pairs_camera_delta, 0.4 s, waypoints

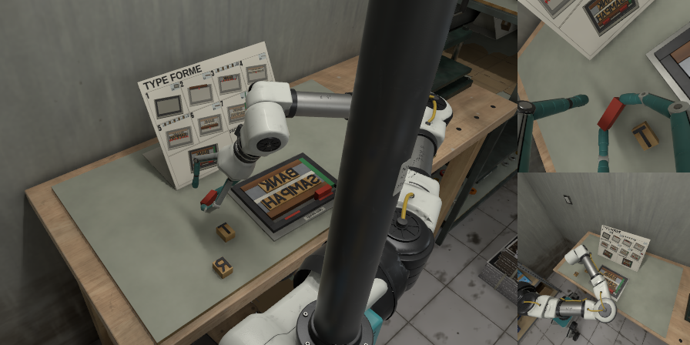R -127 52 1049, -49 47 74, 73 68 6, 53, tips 0 -32 200, 29 16 200, -29 16 200. Base. Camera 854, 5 -74 -67

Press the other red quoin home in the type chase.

position x=+86 y=-4 z=+12 rotation rx=-0.5 ry=+8.2 rz=+6.8 grip=-14 thumb thumb_x=+0 thumb_y=+0 thumb_z=+0 index index_x=-16 index_y=-2 index_z=-3 middle middle_x=+16 middle_y=-2 middle_z=-4 | base forward=+0 left=+1 turn_left=+0.0
